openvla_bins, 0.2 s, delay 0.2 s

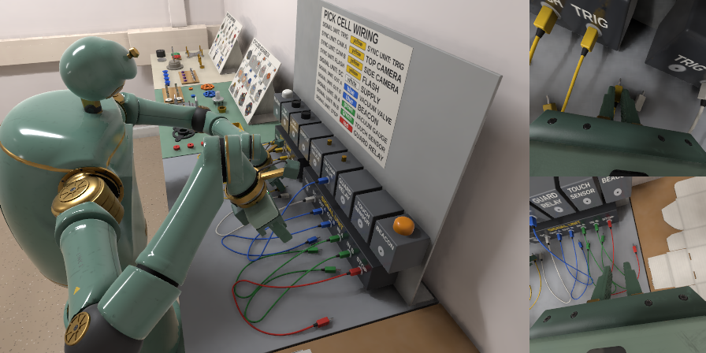R 34 104 686, 48 62 62, 29 56 -78, 22. L 51 32 1193, 45 57 69, 45 52 -73, 12. Camera 742, 0 -81 -58

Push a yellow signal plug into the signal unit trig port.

128 128 128 128 128 128 50 121 123 113 128 128 129 0
